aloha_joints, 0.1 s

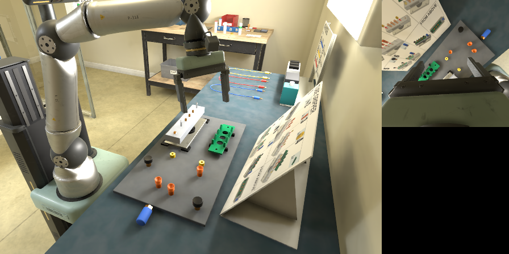R joints -16 5 -1 77 -9 88 -121, 496 84 258, 22 -11 -97, -69 -72 -7, 110. Torso joints 317. Camera 662 -438 529, -31 78 -54, 92 38 2
[-0.286, 0.086, -0.026, 1.336, -0.165, 1.532, -2.118, 1.00, 0.317]

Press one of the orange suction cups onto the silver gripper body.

[-0.286, 0.085, -0.026, 1.341, -0.165, 1.529, -2.118, 1.00, 0.318]
